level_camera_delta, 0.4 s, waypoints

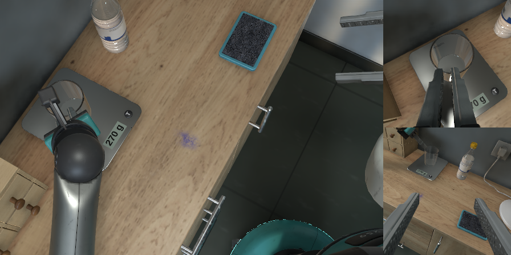R 233 586 326, -86 47 19, 14 -13 98, 80. L -239 764 285, -34 76 56, 83 -4 56, 11. Camera 903, 0 95 32, 100 0 0

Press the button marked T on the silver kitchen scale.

R500500500 L574551518499512502490
